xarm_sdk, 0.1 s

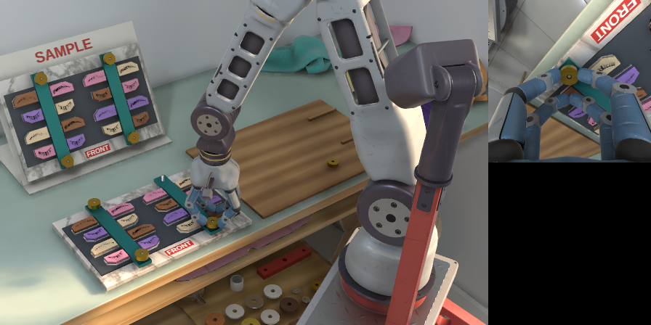R 654 -9 45, 2 -6 -100, 94 33 0, 19, tips 19 -17 147, 18 18 146, -18 6 143, -18 -7 143. Base. Camera 94 1056 1051, 34 -73 -59, -89 -46 5
arm.set_servo_cartesian([653.8, -9.3, 45.3, -179.9, 3.9, 109.6])
arm.set_gripper_position(128)
arm.move_thumb(19.1, -17.3, 146.8)
arm.move_index(18.4, 17.6, 146.0)
arm.move_middle(-18.4, 5.9, 142.8)
arm.move_ring(-18.4, -6.8, 142.9)
base.move(0.0, 0.0, 0.0)

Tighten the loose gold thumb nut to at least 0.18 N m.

arm.set_servo_cartesian([645.7, -11.9, 45.3, -180.1, 4.3, 79.6])
arm.set_gripper_position(27)
arm.move_thumb(18.7, -7.5, 143.3)
arm.move_index(18.4, 3.3, 141.2)
arm.move_middle(-18.4, 2.1, 140.9)
arm.move_ring(-18.4, -3.0, 141.4)
